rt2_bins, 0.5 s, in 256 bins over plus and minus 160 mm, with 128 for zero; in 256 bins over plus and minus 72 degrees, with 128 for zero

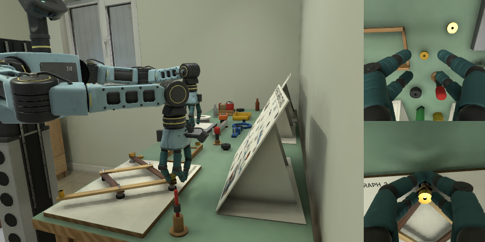R 577 -198 44, 0 0 -100, -23 -97 0, 0, tips 19 -4 130, 19 6 131, -19 17 131, -19 -16 131. L 536 260 92, -1 0 -100, 21 98 0, 36, tips 19 26 131, 19 -26 131, -19 -26 131, -19 26 131. Base. Camera 743 -838 326, -22 96 -20, 98 21 -5

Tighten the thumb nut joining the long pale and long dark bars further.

0 126 123 127 128 128 90 255 128 128 128 128 128 128 128 128 128 128 128 128 128 128 128 128 128 128 174 128 128 128 128 128 128 128 128 128 128 128 128 128 128 128
